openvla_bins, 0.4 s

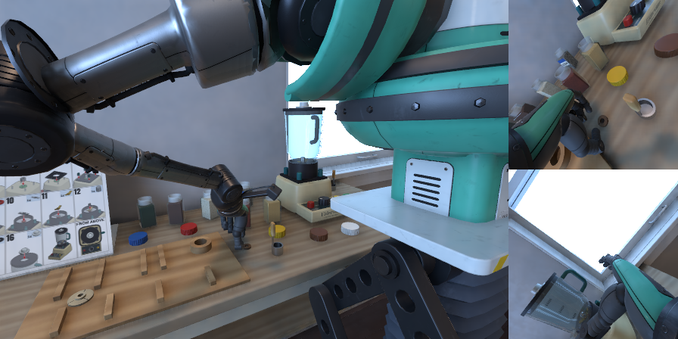R 355 -120 826, -98 -2 21, 21 -24 95, 96, tips 15 -33 109, 21 127 110, 4 127 112, -12 127 108, -30 122 87. L -34 192 650, 3 97 24, -6 24 -97, 20, tips 17 -23 107, 17 -71 107, 6 -44 74, -10 -40 66, -22 -39 60. Base. Camera 343, -3 -97 -24

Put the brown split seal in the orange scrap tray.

128 128 128 128 128 128 255 128 128 128 128 128 128 128 128 128 128 128 128 128 128 128 135 132 127 128 128 128 52 128 128 128 128 128 128 128 128 128 128 128 128 128 128 128 128 128 128
